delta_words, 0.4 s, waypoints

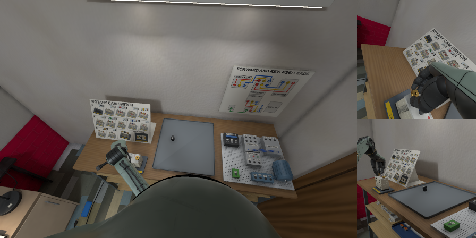R -344 843 369, 0 100 0, -43 0 90, 17, tips 18 39 148, 30 73 149, 8 75 150, -13 50 68. Base. Camera 952, 0 79 61, 100 0 0

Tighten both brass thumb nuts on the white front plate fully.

R right 1 up 1 cw 7 close 15t502513496i499496499m500491496r500501500 B500500500
